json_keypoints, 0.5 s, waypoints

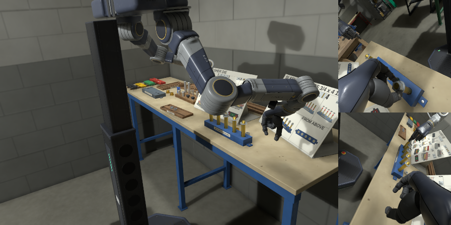R 376 -406 143, 0 -1 -100, 14 99 -1, 23, tips 16 20 124, 15 73 125, 7 43 74, -10 41 66, -21 39 60. L 438 55 119, 1 0 -100, 43 90 1, 9, tips 15 -29 124, 15 -63 125, 7 -45 63, -10 -42 56, -22 -42 51. Base. Camera -357 -979 595, 43 83 -35, 87 -48 -8
{"right": {"points": [375.8, -404.9, 263.3, 372.9, -426.9, 143.4, 378.9, -384.1, 143.2], "thumb": [15.5, 19.9, 124.1], "index": [15.1, 73.0, 125.3], "middle": [6.6, 43.5, 73.8], "ring": [-10.1, 40.6, 66.0], "little": [-21.4, 38.9, 59.7]}, "left": {"points": [436.9, 54.6, 238.9, 444.2, 68.2, 119.0, 431.6, 41.7, 118.8], "thumb": [15.2, -29.5, 124.0], "index": [15.2, -62.9, 124.8], "middle": [6.7, -44.6, 63.1], "ring": [-9.8, -42.5, 56.1], "little": [-21.8, -41.8, 51.2]}, "base": [0.0, 0.0, 0.000]}

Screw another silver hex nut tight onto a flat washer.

{"right": {"points": [376.1, -405.2, 263.1, 373.2, -427.3, 143.2, 379.2, -384.6, 142.9], "thumb": [15.6, 19.9, 124.1], "index": [15.4, 72.9, 125.3], "middle": [6.6, 43.5, 73.9], "ring": [-10.1, 40.7, 65.9], "little": [-21.3, 38.9, 59.7]}, "left": {"points": [437.3, 52.6, 238.2, 446.9, 56.5, 118.3, 428.2, 49.4, 118.2], "thumb": [15.9, -40.4, 121.3], "index": [17.1, -53.5, 122.3], "middle": [6.6, -44.6, 63.0], "ring": [-9.9, -42.7, 55.8], "little": [-21.1, -40.9, 52.0]}, "base": [-0.1, 0.2, 0.000]}
